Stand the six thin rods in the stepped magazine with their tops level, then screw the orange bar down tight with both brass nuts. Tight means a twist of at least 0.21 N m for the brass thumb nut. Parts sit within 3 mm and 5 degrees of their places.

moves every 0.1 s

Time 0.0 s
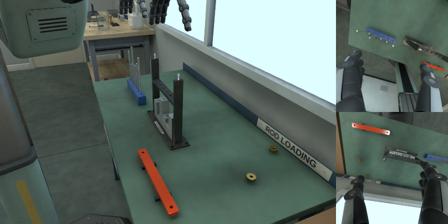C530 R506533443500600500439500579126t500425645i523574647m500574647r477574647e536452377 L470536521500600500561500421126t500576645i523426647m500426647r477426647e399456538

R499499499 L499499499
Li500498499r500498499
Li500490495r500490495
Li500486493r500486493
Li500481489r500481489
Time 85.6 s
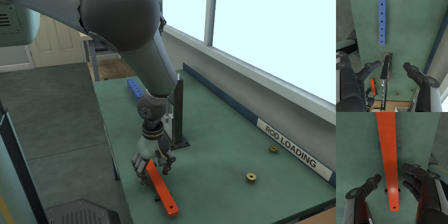C530 R493635386500600501408500462047t500467645i523531646m500531646r477531646e487512331 L486559526500600500594500534052t500536644i523401632m500467647r477402633e421463554

R499507501t500505500i500495500m500495500r500495500
R499503500499500500500t500505500i500495500m500495500r500495500
Rt500505500i500495500m500495500r500495500
R499499500t500506500i500495500m500495500r500495500
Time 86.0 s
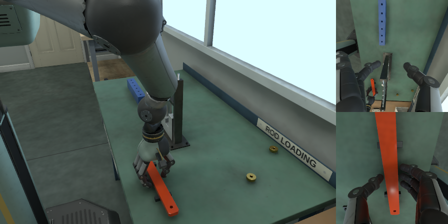C530 R493637386500600500408500462036t500472645i523526646m500526646r477526646e488513332 L486559526500600500594500534052t500536644i523401632m500467647r477402633e421463554

Rt500506500i500495500m500495500r500495500
Rt500505500i500495500m500495500r500495500
Rt500501500i500495500m500495500r500495500
Ri500499500m500499500r500499500
Rt500512496i500496499m500496499r500496499
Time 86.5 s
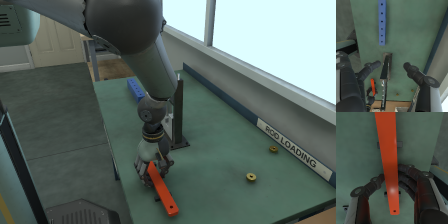C530 R492637386500600500408500462028t500475645i523521647m500521647r477521647e488513332 L486559526500600500594500534052t500536644i523401632m500467647r477402633e421463554

Rt500523491i500490497m500490497r500490497
Rt500531486i500485495m500485495r500485495
Rt500529486i500485494m500485494r500485494
Ri500484494m500484494r500484494
hold
R499497500
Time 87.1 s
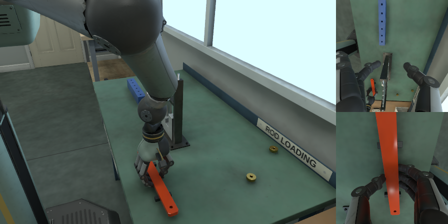C530 R493637386500600500408500462024t500479645i523520646m500520646r477520646e488513332 L486559526500600500594500534052t500536644i523401632m500467647r477402633e421463554

R499489501
R500478503
R499466507
R497458511e502481497
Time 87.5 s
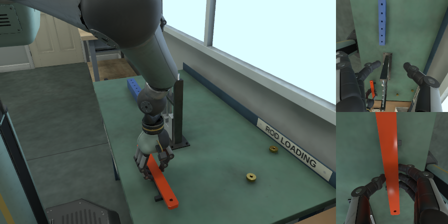C530 R493629388500600500408500462024t500479644i523520646m500520646r477520646e487509330 L486559526500600500594500534052t500536644i523401632m500467647r477402633e421463554

R496455520e508479507
R495456528500500500500e512481516
R495457534500501500500e514484523
R495460536e516483528
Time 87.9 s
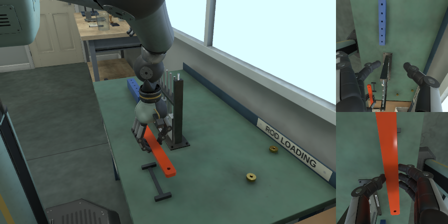C530 R491610399500600500407500462024t500479644i523520646m500520646r477520646e491501335 L486559526500600500594500534052t500536644i523401632m500467647r477402633e421463554

R494461537e516483533
R494461537e515481534 Le502502499
R494460539500501500500e513478537
R495460538e511468539 Le501498498
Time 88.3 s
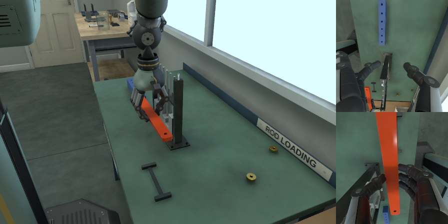C530 R489593415500600500407500463024t500479644i523520646m500520646r477520646e498492349 L486559526500600500594500534052t500536644i523401632m500467647r477402633e421464554

R495460538e508464538
R496462538e503460540
R497465538500501501500e500467538
R500465539e497469536
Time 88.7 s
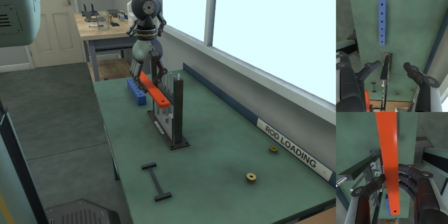C530 R488577432500600500407500464024t500479644i523520646m500520646r477520646e500476366 L486559526500600500594500534052t500536644i523401632m500467647r477402633e421463553

R503470538e495471535
R507477537e495480534
R510483535e496489531
R513489532
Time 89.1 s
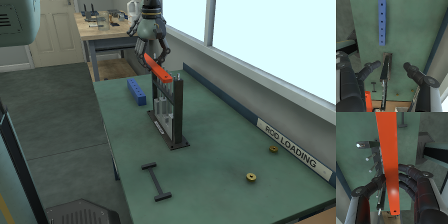C530 R492567448499600500406499465024t500479644i523520646m500520646r477520646e498467381 L486559526500600500594500534052t500536644i523401632m500467647r477402633e421462553

R516493531
R516497530
R515499525
R512499520
